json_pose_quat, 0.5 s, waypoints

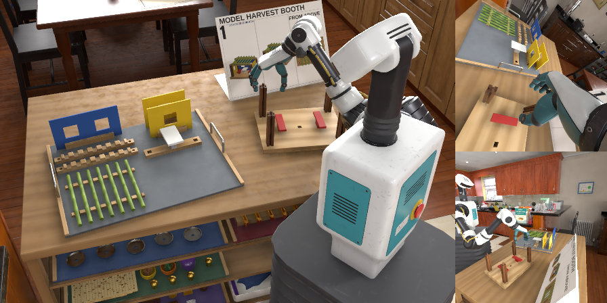R 539 -347 181, -2 3 -100, 79 61 1, 68, tips 15 6 124, 21 88 125, 4 88 125, -12 89 121, -28 90 109. Base. Camera -324 753 1076, 53 -56 -64, -73 -68 -2
{"arm": {"position": [0.539, -0.347, 0.181], "rotation": [0.015, -0.441, -0.897, -0.011], "gripper": 0.068, "thumb": [0.015, 0.006, 0.124], "index": [0.021, 0.088, 0.125], "middle": [0.004, 0.088, 0.125], "ring": [-0.012, 0.089, 0.121], "little": [-0.028, 0.090, 0.109]}, "base": [0.000, 0.000, 0.000]}

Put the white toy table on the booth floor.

{"arm": {"rotation": [0.018, -0.435, -0.900, -0.012], "ring": [-0.012, 0.088, 0.121]}, "base": [0.000, 0.000, 0.277]}
